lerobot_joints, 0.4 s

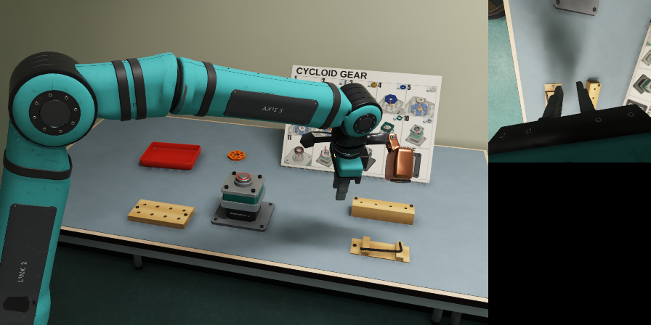R joints 60 14 92 14 70 14, 477 -620 138, 24 5 -97, 95 19 24, 27. Camera -499 -557 749, 86 14 -49, 15 -99 -1
{"j1.pos": 60.1, "j2.pos": 13.7, "j3.pos": 92.2, "j4.pos": 14.2, "j5.pos": 70.0, "j6.pos": 14.4, "grip.pos": 24}

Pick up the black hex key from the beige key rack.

{"j1.pos": 68.1, "j2.pos": 17.7, "j3.pos": 92.0, "j4.pos": 25.0, "j5.pos": 65.0, "j6.pos": 6.6, "grip.pos": 20}
